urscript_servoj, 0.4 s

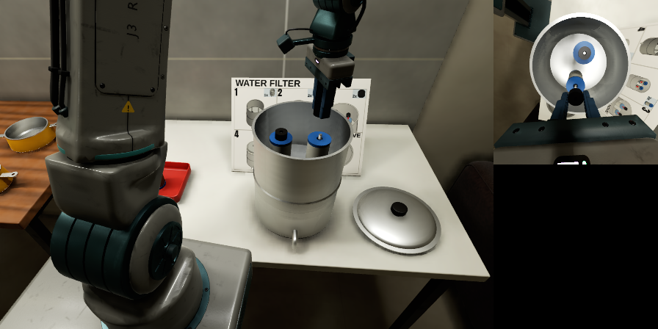R joints 6 20 -28 108 11 55 -155, 461 -224 340, 0 0 -100, 90 43 0, 28. Torso joints 578. Base. Camera -96 -194 679, 71 18 -68, 21 -98 -4
servoj([0.0997, 0.3458, -0.4958, 1.8854, 0.1956, 0.9562, -2.7032])
rq_move(191)
set_torso([0.578])
set_base([0.000, 0.000, 0.0000])

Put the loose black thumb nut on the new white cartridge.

servoj([0.1551, 0.4023, -0.4550, 1.9169, 0.2306, 0.8649, -2.8201])
rq_move(206)
set_base([0.000, 0.000, -0.0002])
